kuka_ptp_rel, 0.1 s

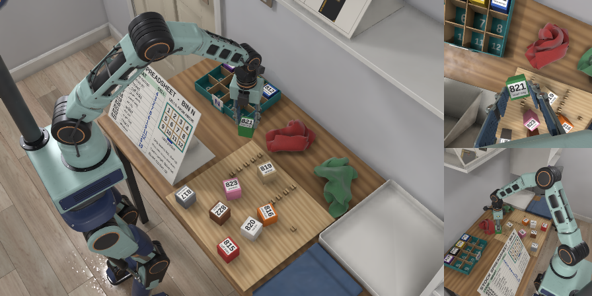R joints 29 40 22 97 -19 46 -37, 538 -118 961, 0 0 -100, 62 -78 0, 48. Torso joints 429. Base. Camera -92 -991 2251, 31 51 -80, 83 -56 -4

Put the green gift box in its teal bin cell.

PTP_REL {A1 -2.58, A2 0.53, A3 -0.88, A4 -1.39, A5 0.64, A6 0.60, A7 4.48}
GRIP(44.3)
